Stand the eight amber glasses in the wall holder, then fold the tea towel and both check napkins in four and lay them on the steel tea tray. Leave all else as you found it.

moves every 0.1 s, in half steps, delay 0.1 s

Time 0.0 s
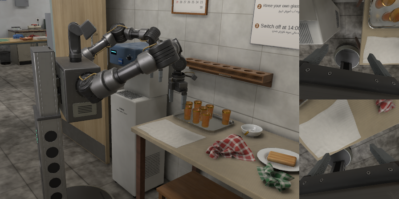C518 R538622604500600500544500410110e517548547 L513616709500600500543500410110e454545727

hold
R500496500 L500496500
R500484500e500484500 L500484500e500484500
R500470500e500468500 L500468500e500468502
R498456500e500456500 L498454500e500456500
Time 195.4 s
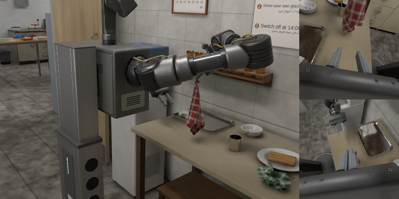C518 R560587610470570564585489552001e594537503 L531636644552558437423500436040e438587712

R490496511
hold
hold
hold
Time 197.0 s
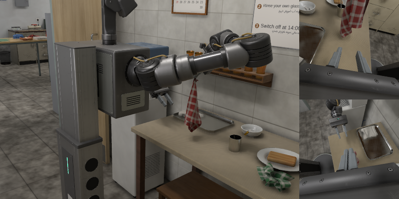C518 R559586611469570565584488553001e594537504 L531636644552557437423500436040e438587712

hold
hold
hold
hold
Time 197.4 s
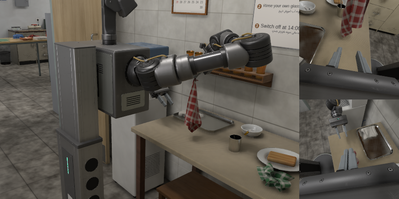C518 R559586611469570565584488553001e594537504 L531636644552557437423500436040e438587712

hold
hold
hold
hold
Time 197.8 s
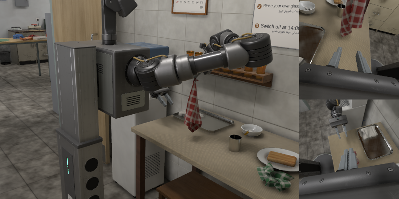C518 R559586611469570565584488553001e594537504 L531636644552557437423500436040e438587712

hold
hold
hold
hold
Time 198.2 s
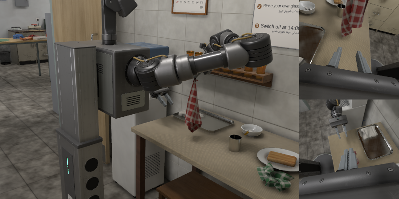C518 R559586611469570565584488553001e594537504 L531636644552557437423500436040e438587712

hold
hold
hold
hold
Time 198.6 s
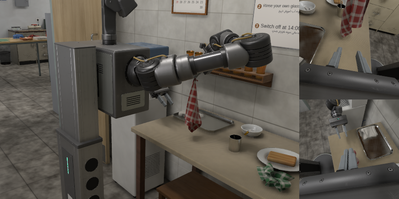C518 R559586611469570565584488553001e594537504 L531636644552557437423500436040e438587712

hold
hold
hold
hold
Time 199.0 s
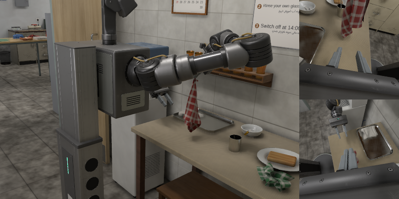C518 R559586611469570565584488553001e594537504 L531636644552557437423500436040e438587712

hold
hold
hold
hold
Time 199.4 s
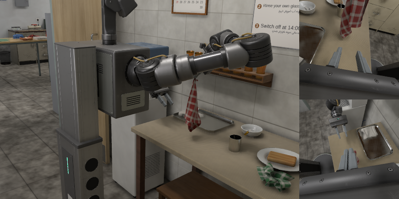C518 R559586611469570565584488553001e594537504 L531636644552557437423500436040e438587712

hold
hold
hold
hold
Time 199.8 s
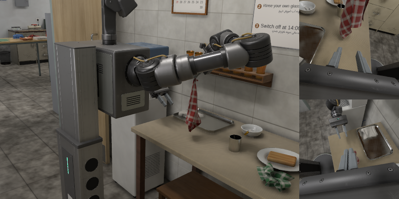C518 R559586611469570565584488553001e594537504 L531636644552557437423500436040e438587712

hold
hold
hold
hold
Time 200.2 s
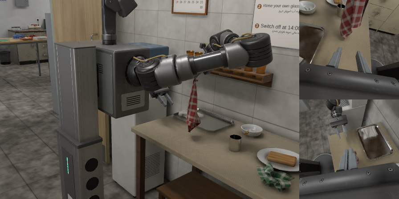C518 R559586611469570565584488553001e594537504 L531636644552557437423500436040e438587712

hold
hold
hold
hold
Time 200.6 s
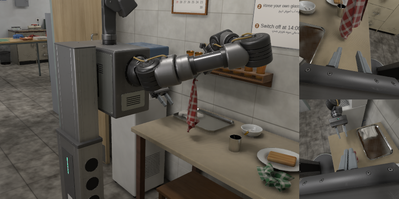C518 R559586611469570565584488553001e594537504 L531636644552557437423500436040e438587712

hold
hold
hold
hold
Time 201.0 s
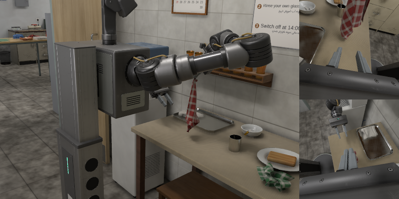C518 R559586611469570565584488553001e594537504 L531636644552557437423500436040e438587712

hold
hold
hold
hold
